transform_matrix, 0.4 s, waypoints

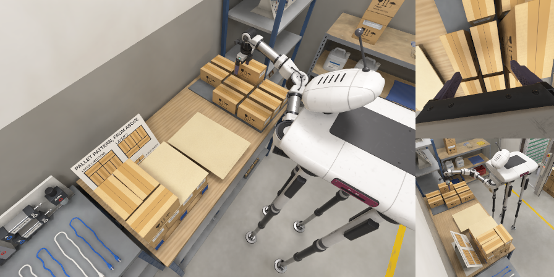R 722 -391 1126, 8 -1 -100, -4 -100 1, 110. Base. Camera 172 688 2081, 34 -45 -83, -80 -61 0
matrix: 0.996 -0.043 0.080 0.722 -0.042 -0.999 -0.013 -0.391 0.080 0.010 -0.997 1.126; gripper: 0.110
base: 0.000 0.000 0.000

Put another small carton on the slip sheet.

matrix: 0.996 -0.043 0.080 0.722 -0.042 -0.999 -0.013 -0.392 0.080 0.009 -0.997 1.126
base: 0.003 -0.071 0.001
